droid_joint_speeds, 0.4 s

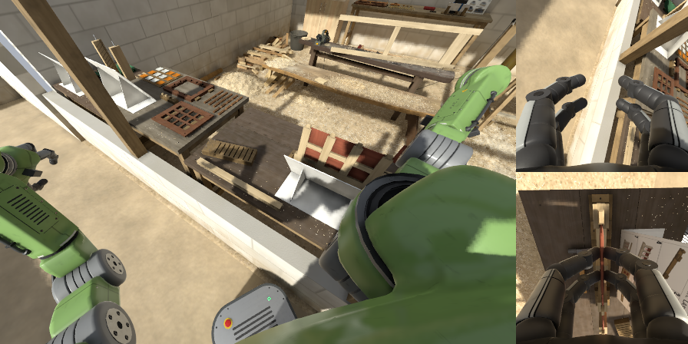R joints 71 61 30 17 126 139 -66, 276 -781 1063, -1 0 -100, -52 86 1, 0, tips 18 -7 147, 18 8 147, -18 8 146, -18 -8 146. L joints 17 35 16 103 126 140 -106, 648 372 1161, 68 21 -71, 65 -62 44, 42, tips 18 29 146, 18 -30 147, -18 -29 147, -18 29 147. Torso joints 708. Base. Head -26 52. Camera 100 -34 1549, 56 -27 -78, -43 -90 0

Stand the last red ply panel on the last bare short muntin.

[0.00, -0.05, -0.02, 0.05, 0.03, -0.04, 0.03, 1.00, 0.000, 0.000, 0.000, 0.000, 0.000, 0.000, 0.000, 0.000, 0.000, 0.000, 0.000, 0.000, 0.00, 0.00, 0.00, 0.00, 0.00, 0.00, 0.00, 0.66, 0.000, 0.000, 0.000, 0.000, 0.000, 0.000, 0.000, 0.000, 0.000, 0.000, 0.000, 0.000, 0.000, 0.000, 0.000, 0.000, 0.00, 0.00]
